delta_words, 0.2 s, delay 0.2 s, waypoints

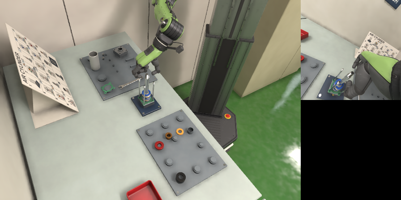R 6 708 714, 0 100 -6, -94 -2 -35, 27, tips 16 18 107, 16 76 108, 6 43 74, -10 41 66. Base. Camera 881, 2 77 64, 100 -3 0

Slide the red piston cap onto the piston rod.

R left 10 up 10 near 30 tipaway 0 open 1t500501500i500499500m500500500r500500500 B500500501
